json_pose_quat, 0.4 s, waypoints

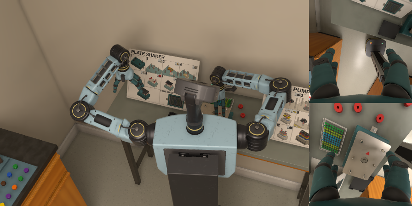R 461 -83 129, 0 0 -100, -99 -17 0, 112, tips 18 -66 131, 19 66 131, -19 66 131, -19 -66 131. L 379 347 344, 0 0 -100, 0 -100 0, 112, tips 19 66 131, 19 -66 131, -19 -66 131, -19 66 131. Base. Camera -830 -96 1638, 64 17 -75, 12 -98 -12
{"right": {"position": [0.461, -0.083, 0.129], "rotation": [0.000, -0.763, 0.646, -0.002], "gripper": 0.112, "thumb": [0.018, -0.066, 0.131], "index": [0.019, 0.066, 0.131], "middle": [-0.019, 0.066, 0.131], "ring": [-0.019, -0.066, 0.131]}, "left": {"position": [0.379, 0.347, 0.344], "rotation": [0.000, 1.000, 0.000, -0.001], "gripper": 0.112, "thumb": [0.019, 0.066, 0.131], "index": [0.019, -0.066, 0.131], "middle": [-0.019, -0.066, 0.131], "ring": [-0.019, 0.066, 0.131]}, "base": [0.000, 0.000, 0.000]}

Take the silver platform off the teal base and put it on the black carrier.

{"right": {"position": [0.447, -0.062, 0.116], "rotation": [-0.002, -0.610, 0.792, -0.001], "ring": [-0.019, -0.067, 0.131]}}
